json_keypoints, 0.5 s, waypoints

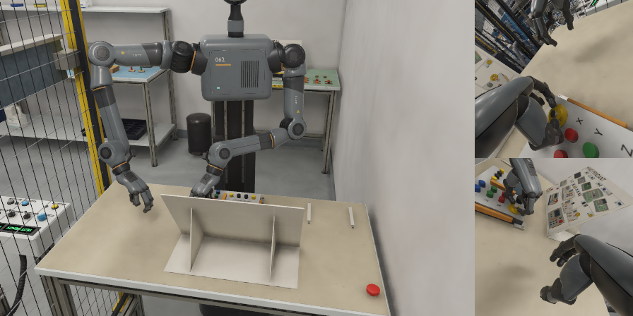R 411 -380 84, 0 0 -100, 66 75 0, 51, tips 16 13 124, 27 81 125, 6 81 125, -13 40 66. L 373 -159 40, -1 1 -100, -71 71 1, 10, tips 17 -27 108, 25 -63 109, 6 -45 63, -14 -43 57. Camera 1590 -120 863, -89 7 -45, 8 100 0
{"right": {"points": [411.1, -380.0, 203.9, 387.5, -407.0, 84.0, 434.7, -353.5, 83.9], "thumb": [16.5, 13.1, 123.7], "index": [26.6, 80.7, 124.7], "middle": [5.6, 81.1, 124.8], "ring": [-13.1, 40.0, 66.4]}, "left": {"points": [374.5, -160.6, 160.0, 362.4, -148.7, 40.2, 383.9, -170.2, 39.8], "thumb": [17.3, -27.2, 107.6], "index": [25.4, -63.1, 109.4], "middle": [5.6, -45.0, 63.3], "ring": [-13.6, -43.0, 56.7]}}

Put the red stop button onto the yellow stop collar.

{"right": {"points": [411.1, -379.9, 203.7, 387.5, -407.0, 83.8, 434.7, -353.4, 83.7], "thumb": [16.6, 13.6, 123.7], "index": [26.4, 80.1, 124.7], "middle": [5.6, 81.3, 124.8]}, "left": {"points": [374.5, -160.7, 159.6, 360.1, -146.5, 39.9, 386.3, -172.6, 39.4], "thumb": [17.2, -23.8, 107.4], "index": [25.6, -69.0, 109.4], "middle": [5.6, -45.1, 69.5], "ring": [-13.6, -40.0, 62.7]}}
